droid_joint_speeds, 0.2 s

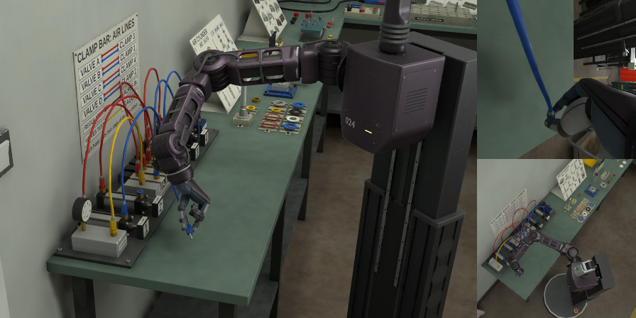R joints 82 44 -110 83 -62 62 28, 490 -156 86, 41 34 -84, -91 23 -35, 2, tips 14 29 104, 13 50 105, 6 38 52, -8 36 48, -17 32 45. Torso joints 771. Base. Camera 1131 990 924, -50 -74 -45, -84 55 3

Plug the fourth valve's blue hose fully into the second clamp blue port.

[0.66, 0.00, -0.41, 0.72, -0.94, 0.22, 0.72, 1.00, 0.000, 0.000, 0.000, 0.000, 0.000, 0.000, 0.000, 0.000, 0.000, 0.000, 0.000, 0.000, 0.000, 0.000, 0.000, 0.000, 0.000, 0.000, 0.00]
